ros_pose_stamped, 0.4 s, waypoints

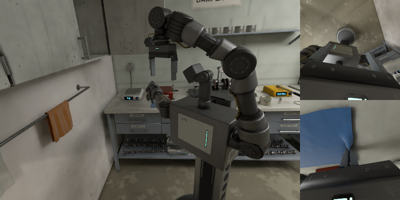R -331 -879 917, -34 -21 -91, 65 -76 -7, 4. L 315 -39 1469, 0 0 -100, 0 -100 0, 110. Camera 764 424 1611, -59 -73 -36, -76 64 -6
right_pose: {position: {x: -0.3311, y: -0.8793, z: 0.9166}, orientation: {x: 0.915, y: 0.347, z: -0.203, w: 0.040}}
right_gripper: {position: 0.0039}
left_pose: {position: {x: 0.3146, y: -0.0385, z: 1.4691}, orientation: {x: 1.000, y: 0.000, z: 0.000, w: 0.002}}
left_gripper: {position: 0.1100}

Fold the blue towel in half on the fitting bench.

right_pose: {position: {x: -0.3427, y: -0.8654, z: 0.9362}, orientation: {x: 0.912, y: 0.353, z: -0.209, w: 0.012}}
right_gripper: {position: 0.0002}
left_pose: {position: {x: 0.3140, y: -0.0402, z: 1.4692}, orientation: {x: 1.000, y: 0.000, z: 0.000, w: 0.001}}
